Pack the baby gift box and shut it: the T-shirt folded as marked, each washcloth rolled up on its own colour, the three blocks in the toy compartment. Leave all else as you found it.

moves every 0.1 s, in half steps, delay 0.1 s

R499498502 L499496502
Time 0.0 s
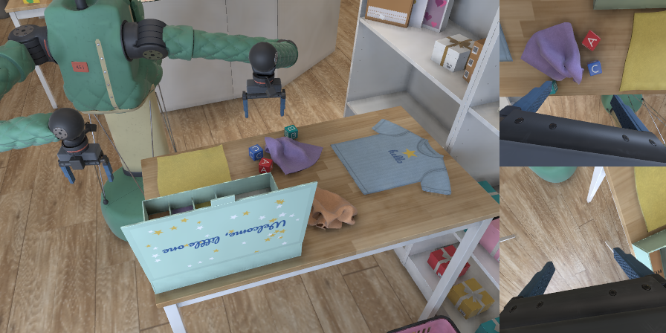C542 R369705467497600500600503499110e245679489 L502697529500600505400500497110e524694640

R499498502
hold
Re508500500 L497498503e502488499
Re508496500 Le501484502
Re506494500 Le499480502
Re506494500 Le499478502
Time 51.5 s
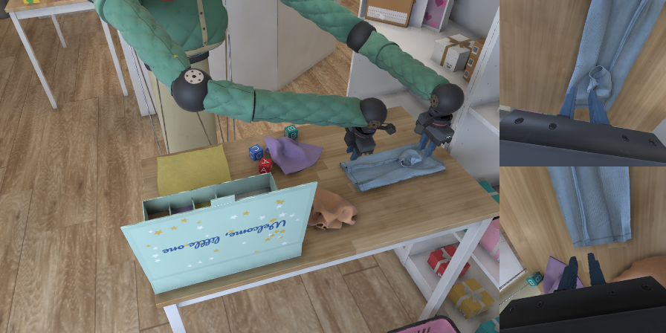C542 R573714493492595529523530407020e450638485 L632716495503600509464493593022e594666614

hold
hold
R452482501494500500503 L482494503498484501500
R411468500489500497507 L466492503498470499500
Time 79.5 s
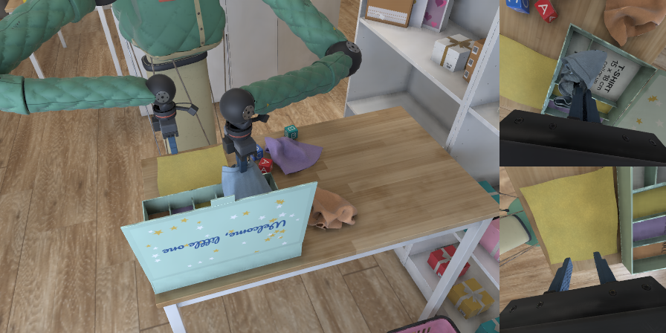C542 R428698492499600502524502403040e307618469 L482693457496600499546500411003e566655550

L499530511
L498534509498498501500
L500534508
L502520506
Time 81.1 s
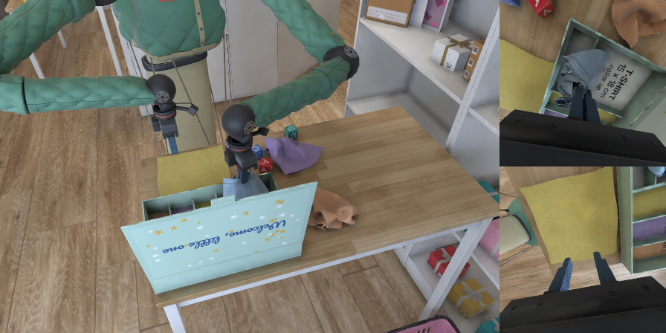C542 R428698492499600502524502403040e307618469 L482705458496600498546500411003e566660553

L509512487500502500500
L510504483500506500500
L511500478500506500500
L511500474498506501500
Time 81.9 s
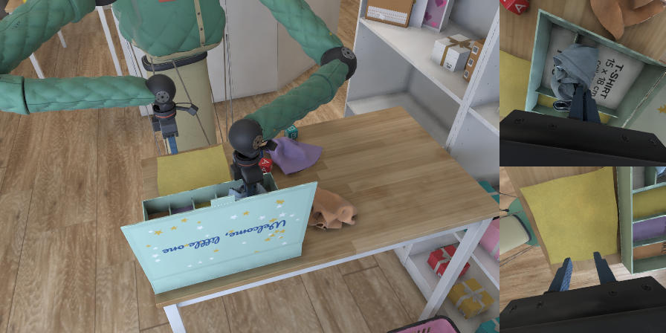C542 R428698492499600502524502403040e307618469 L487709447496600499539500408003e563659549

L510512470498506501500
L510518470500506500500e477494475
L511520472499506498500e477492475
L511520472498506499500
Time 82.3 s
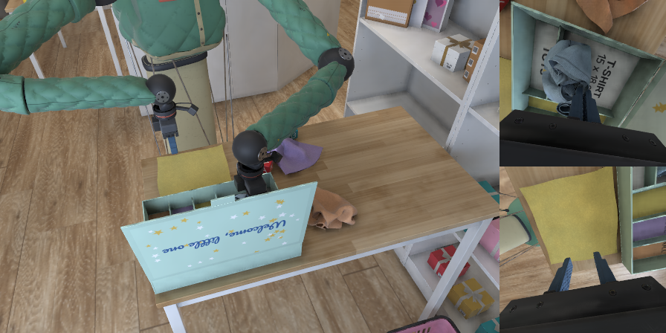C542 R428698492499600502524502403040e307618469 L489713440496600499535501406003e560658546

L510522476498506501500
L511524478
L511524478500504500500
L509524481500506500500
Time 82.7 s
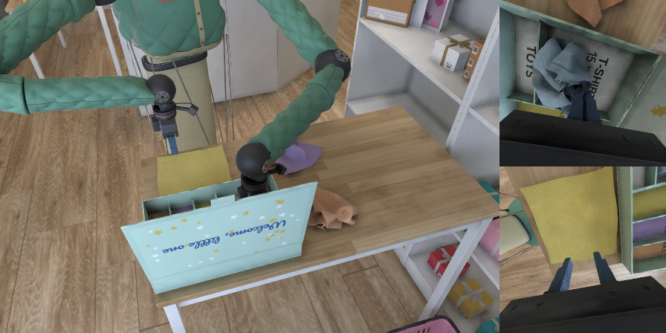C542 R428698492499600502524502403040e307618469 L491718434496600499532500405003e557658543

L508524483
L506524484498504501500
L506522486
L506522490
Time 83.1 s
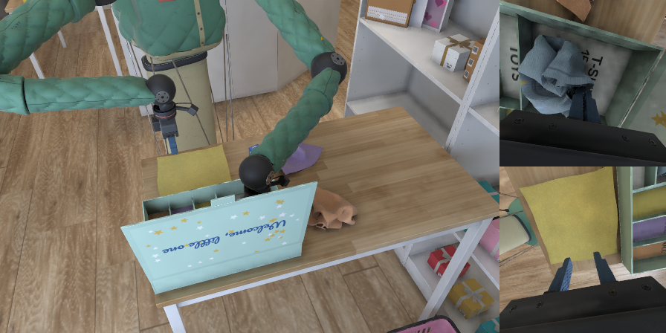C542 R428698492499600502524502403040e307618469 L493724430495600499528500404003e554659542

L504520493
L502518493
L502518493e479500483
L503518495
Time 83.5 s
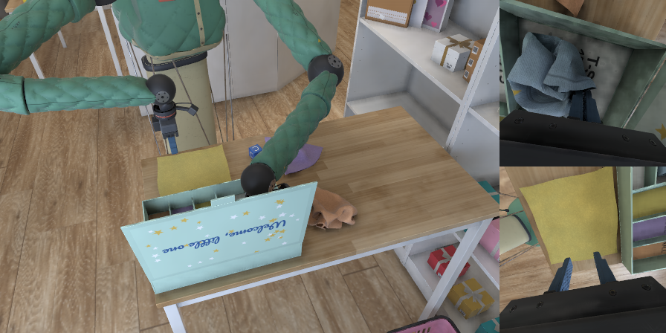C542 R428698492499600502524502403040e307618469 L493729427495600499528500404003e551660541

L504508499
hold
hold
hold
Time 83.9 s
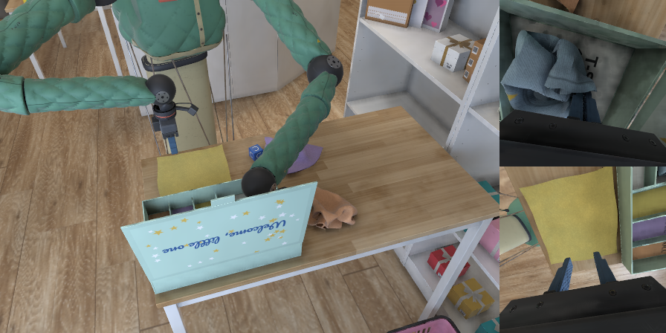C542 R428698492499600502524502403040e307618469 L494731427495600498528500404003e551660540

hold
L503496495495500497500
L504494486491500496500
L504494484489500497500
L504494484489500497500
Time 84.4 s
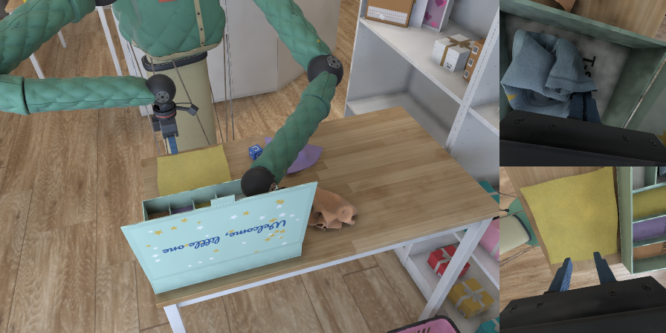C542 R428698492499600502524502403040e307618469 L494731425497600496528497404003e551660540

L504494486489500497500
L506492486489500497500
L507492488487500497500
L506494490489502497500
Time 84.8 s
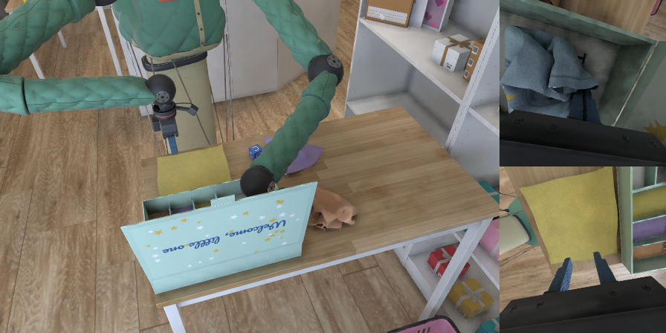C542 R428698492499600502524502403040e307618469 L495730421499599488528488405003e551660540

L503496495493500498500
hold
L500496500498500501500
L501496502
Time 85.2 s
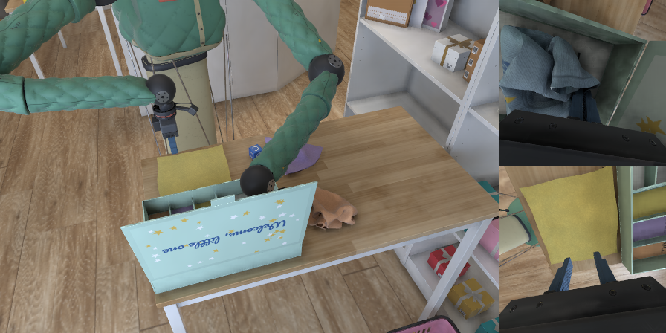C542 R428698492499600502524502403040e307618469 L496730419501598482528483405003e552660541

hold
hold
L498498509504500501500
L496502516509500502500
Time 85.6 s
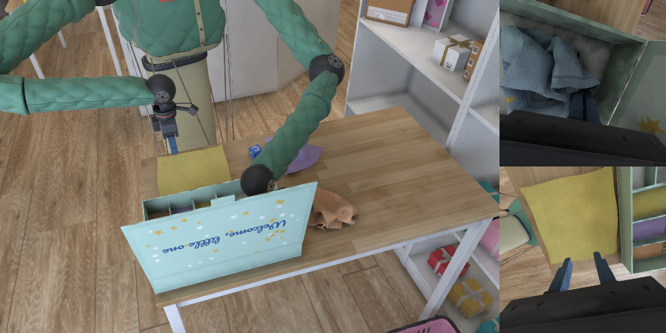C542 R428698492499600502524502403040e307618469 L496730419500598482528483405003e552660541

L495502520511500503500
L495502520511500503500
L497502518511500503500
L497504518511500503500
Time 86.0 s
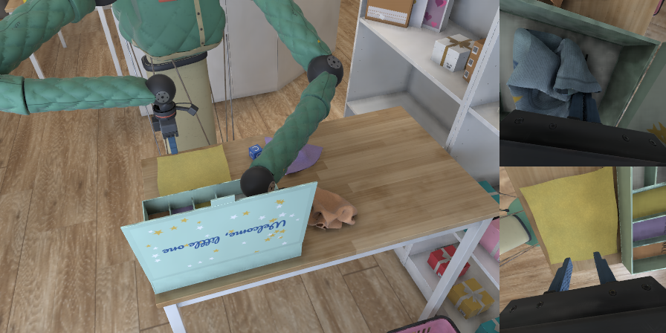C542 R428698492499600502524502403040e307618469 L495731423498600491528491404003e551661540

L497504518511500503500e482498486
L497504518511500503515e482496486
L498498509507500502505
L501496504502500501512
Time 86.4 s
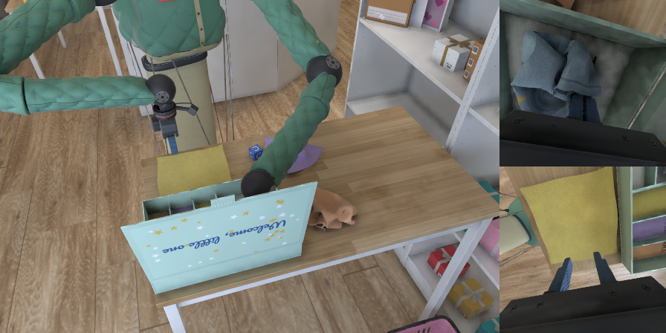C542 R428698492499600502524502403040e307618469 L494733426496600499528500404009e550660540

L502494499
L502496499500500500507
hold
L502496499
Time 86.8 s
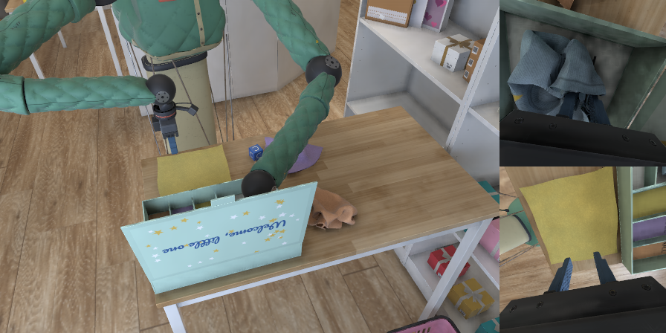C542 R428698492499600502524502403040e307618469 L494732425496600499528500404024e549660539

L502492499
L501492498
hold
L501496502
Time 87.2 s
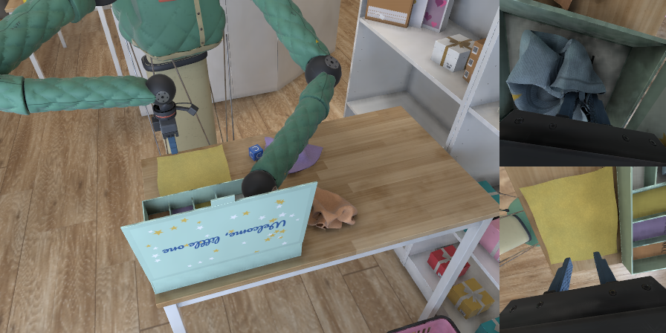C542 R428698492499600502524502403040e307618469 L494732424496600499528500404024e549660539

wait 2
L505490495496500499500
L506484486494500500500
L506480484494500500500
L504478486493500498500
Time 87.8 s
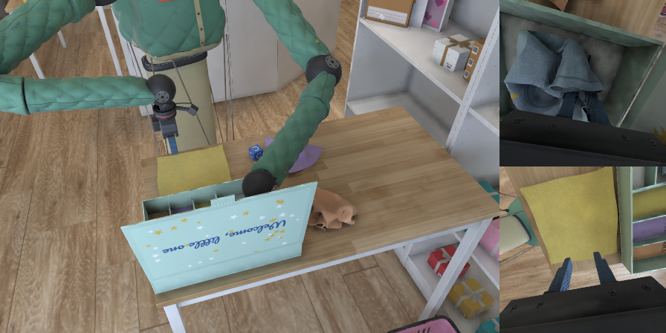C542 R428698492499600502524502403040e307618469 L495730423496600497528498404024e549659538

L502474491493500498500
L501470498
L502466501
L502462501502500501500
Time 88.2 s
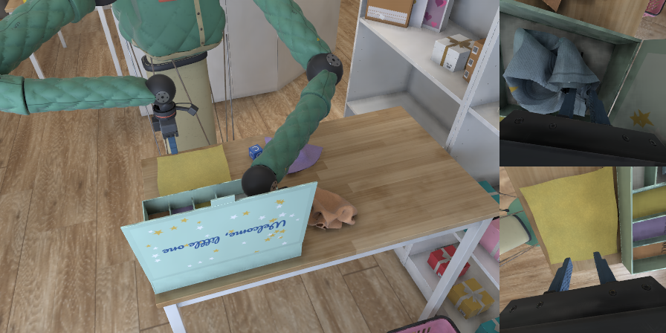C542 R428698492499600502524502403040e307618469 L495726420497600493528494404024e550657538

L503458503507500502500e490478480
L502452506507500502500
L500446508504500501500
L499448513504500501500
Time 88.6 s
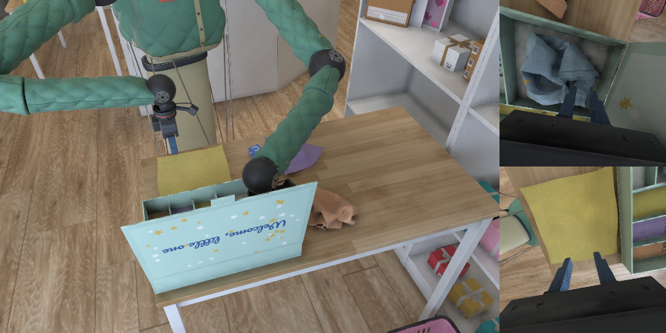C542 R428698492499600502524502403040e307618469 L496717420496600496528497404024e551653536

L499466511504500501500
L499484504
L501496502
hold
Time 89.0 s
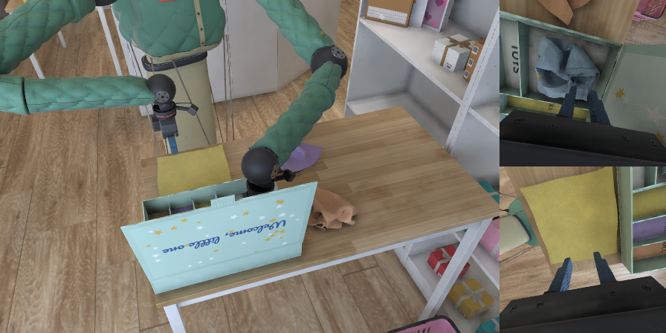C542 R428698492499600502524502403040e307618469 L495710422496600499528500404024e552651536

L501498504500502500500
L498498509500516500500
L496496514500530500496
L494498514500538500500
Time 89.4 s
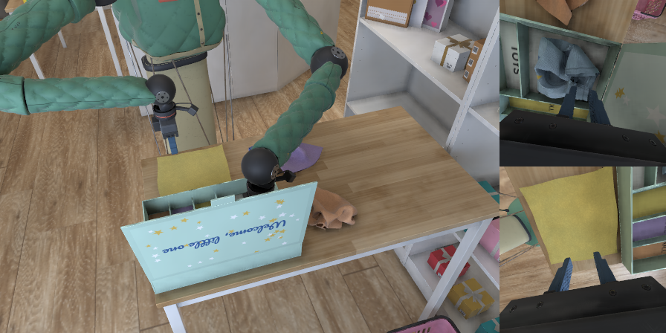C542 R428698492499600502524502403040e307618469 L495711422496600499520500402024e553651536

L494498514500538500500e496490493
L494498514500538500500e496490493
L496498514500538500496e496494495
L494502516501536502500e495498495
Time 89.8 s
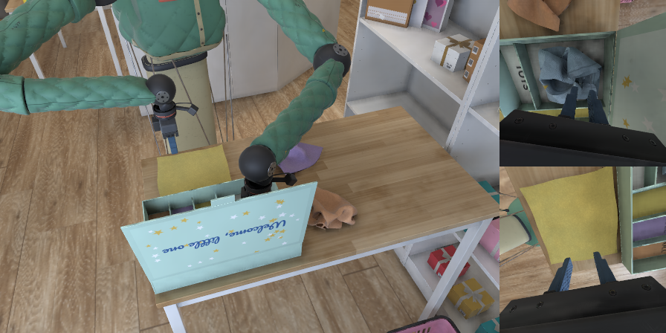C542 R428698492499600502524502403040e307618469 L494711425496600500491500400016e555649536

L494498514501536502500
L496498514500538500500
L496500516500538500496
L496500516500538500500
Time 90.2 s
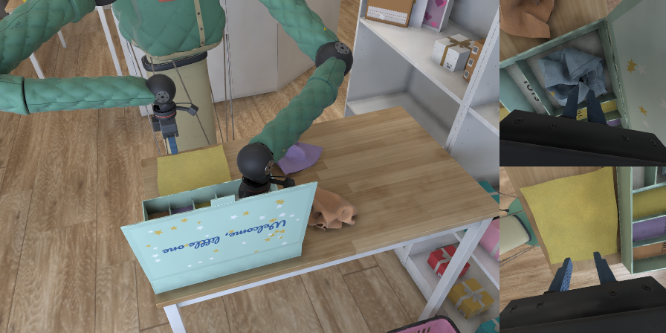C542 R428698492499600502524502403040e307618469 L493711427496600502467500406016e556648537

L496498514500538500500
L496498514500538500500
L494500514500538500497e496492493
L494500514500538500500e496492493
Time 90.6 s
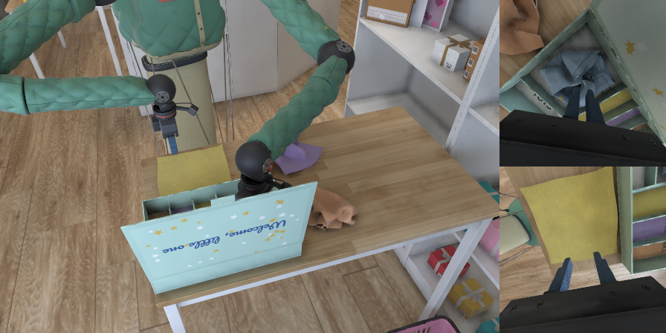C542 R428698492499600502524502403040e307618469 L492712430497600503442500419012e558647538

L496498514500536500500e496494493
L496500514500538500500e495498495
L496500514501538502500e495498495
L496500514501538502500e495496495
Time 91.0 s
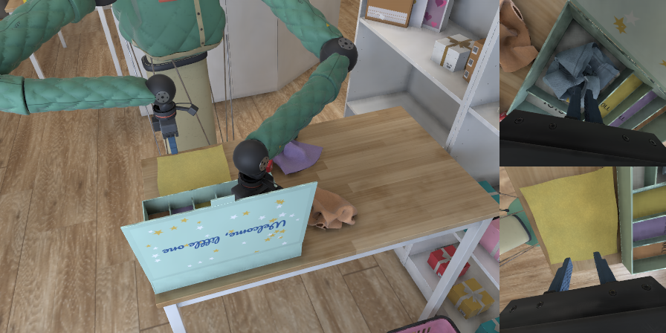C542 R428698492499600502524502403040e307618469 L491713433498600503422500438008e560645538

L496500516500538500503
L496498514500538500503
L495498512500534500503
L496498509500522500495
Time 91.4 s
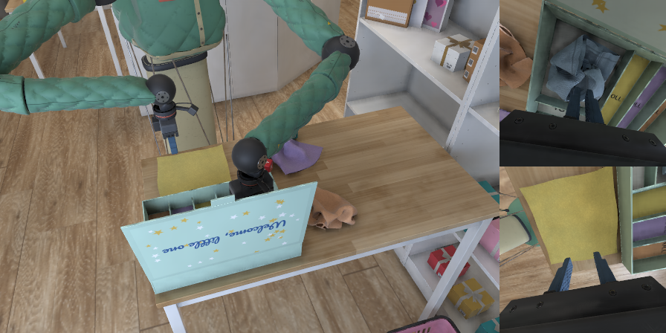C542 R428698492499600502524502403040e307618469 L490713435498600504407500463011e561644539

hold
L501496502
hold
hold
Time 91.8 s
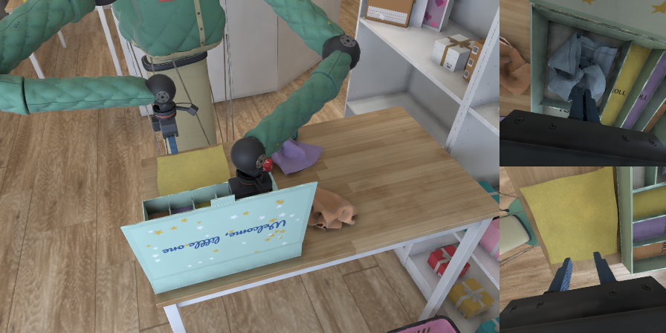C542 R428698492499600502524502403040e307618469 L490713436499600505404500472002e561644539

hold
L500522506
L501546510
L501556510
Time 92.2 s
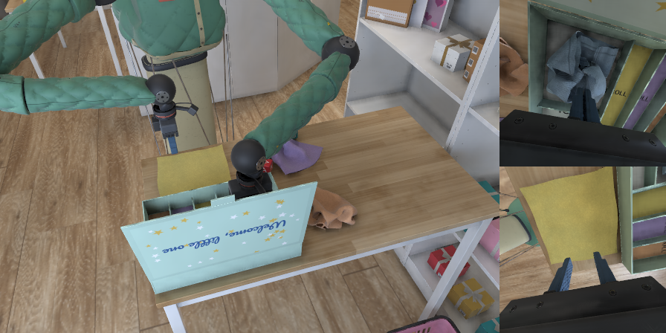C542 R428698492499600502524502403040e307618469 L490718436499600505404500472002e560646539

L502550506e481524497
L501540504e482518495
L503530503498500501512e484514494
L503518503e483514492
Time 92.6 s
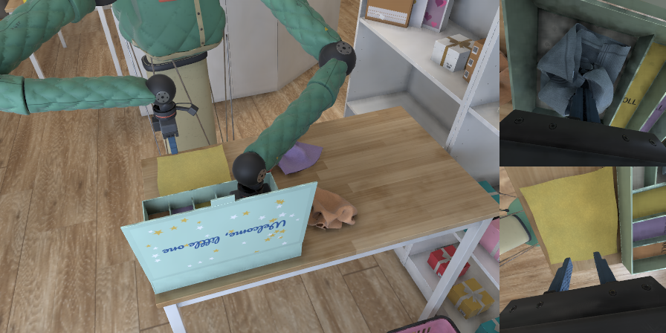C542 R428698492499600502524502403040e307618469 L490727437499600505404500472002e559649540

L505512503500500500523
L504508499
L504506493500500500512
L507506490
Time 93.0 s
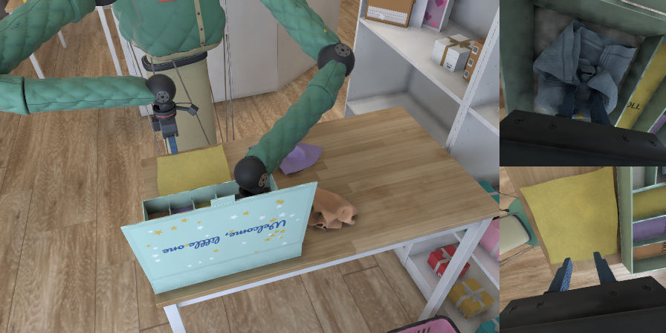C542 R428698492499600502524502403040e307618469 L490730436499600504404500472035e558651540

L507506488500500500511
L506502484
L507500481498500501512
L509500481
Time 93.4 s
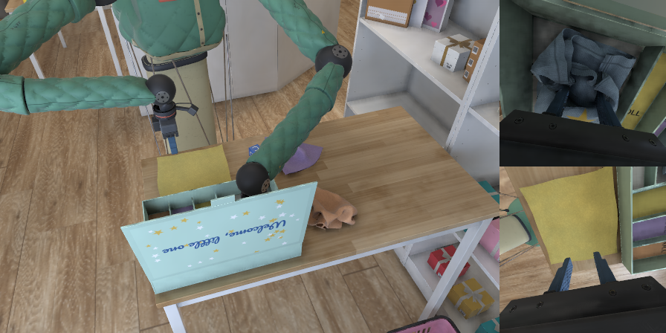C542 R428698492499600502524502403040e307618469 L492732432499600505404500472058e556651539

L510500483
L507496490
L503496497
hold
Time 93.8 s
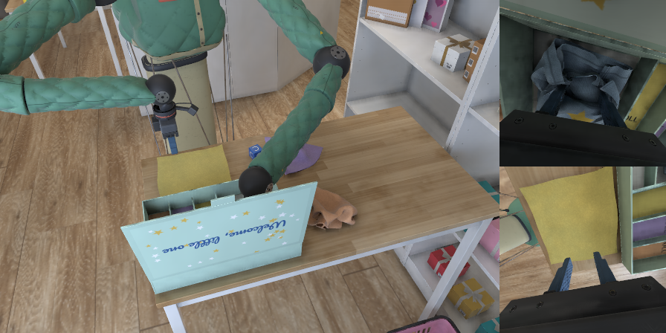C542 R428698492499600502524502403040e307618469 L493732429499600504404500472060e554651537

hold
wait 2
L505498495500500500509
L509500487500500500519
L510498483
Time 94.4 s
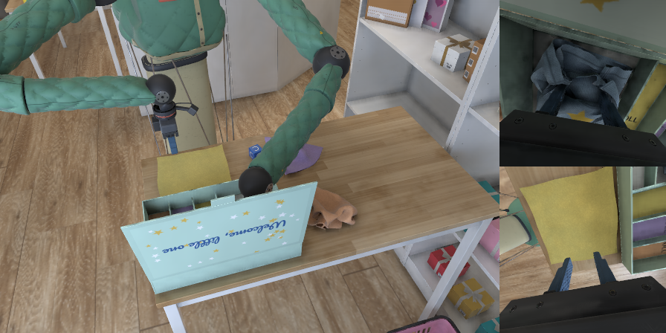C542 R428698492499600502524502403040e307618469 L494733428499600504404500472060e554651537

L508498485500500500510
L508498485
L509498487500500500510
L507496490
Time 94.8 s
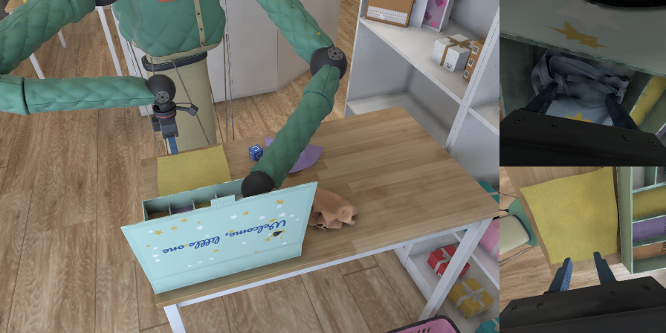C542 R428698492499600502524502403040e307618469 L495733424499600505404500472088e551651535

L506496492499500498510e479492483
L504496491
L502496491498500501500
L502494493
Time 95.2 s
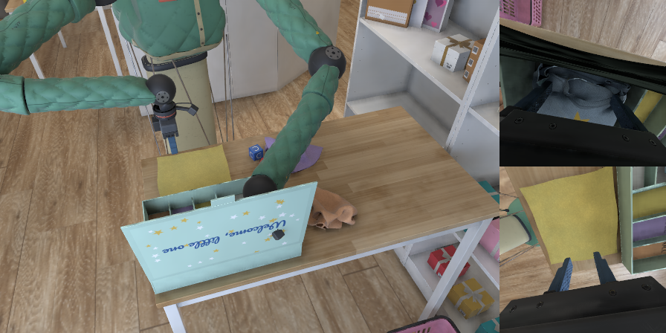C542 R428698492499600502524502403040e307618469 L496733422499600505404501472108e550649533

L503492497
L502486499500500500500
L501478504
L502466506
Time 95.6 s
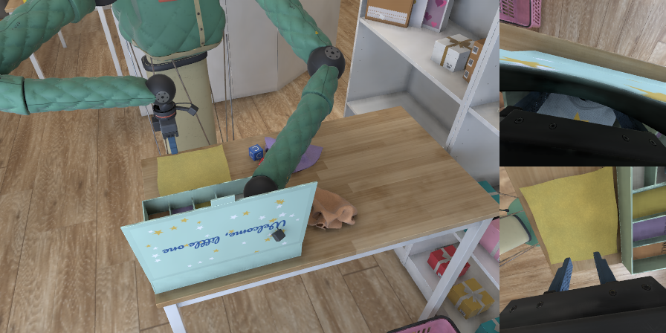C542 R428698492499600502524502403040e307618469 L497732420499600504404500472108e549649533

L502458506
L500446506
L498438509
L499428511e506472490
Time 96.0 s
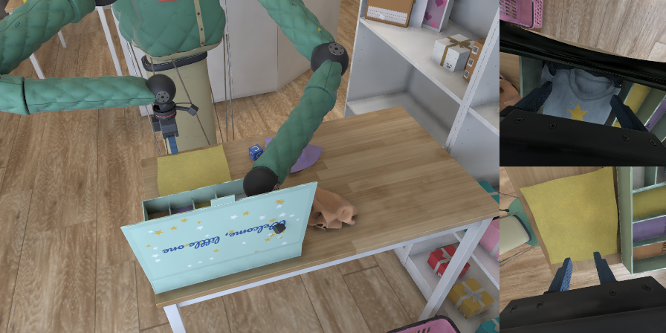C542 R428698492499600502524502403040e307618469 L497724421499600504404500472108e552646533

L499424511e506468490
L500448508
hold
hold
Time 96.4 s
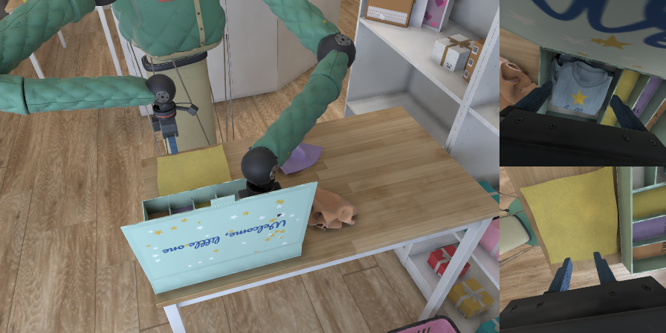C542 R428698492499600502524502403040e307618469 L496710422499600504404500472108e556640533

L501498502
L499502504500500500494
L496524507
L493550512500500500488
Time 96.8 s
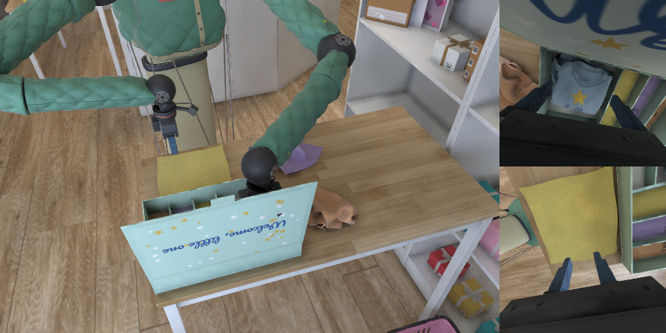C542 R428698492499600502524502403040e307618469 L496711422499600504404500472108e556640533

L493560512
L494558510500500500482
L496550507e473524491
L495540505
